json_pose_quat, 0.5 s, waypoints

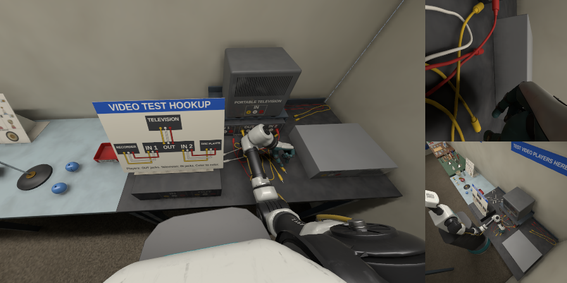R 355 -412 45, -63 -25 -74, 37 -93 0, 12, tips 15 28 125, 15 65 125, 7 44 75, -10 40 66, -21 39 59. Base. Head -9 52. Camera 77 -15 661, 59 -9 -80, -15 -99 0
{"arm": {"position": [0.355, -0.412, 0.045], "rotation": [0.068, 0.915, 0.178, -0.355], "gripper": 0.012, "thumb": [0.015, 0.028, 0.125], "index": [0.015, 0.065, 0.125], "middle": [0.007, 0.044, 0.075], "ring": [-0.010, 0.040, 0.066], "little": [-0.021, 0.039, 0.059]}, "base": [0.000, 0.000, 0.000], "head": [-0.151, 0.900]}

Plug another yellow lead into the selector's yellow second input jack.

{"arm": {"position": [0.346, -0.411, 0.013], "rotation": [0.059, 0.920, 0.156, -0.354], "gripper": 0.010, "thumb": [0.015, 0.029, 0.125], "middle": [0.006, 0.044, 0.074], "ring": [-0.010, 0.041, 0.066]}}
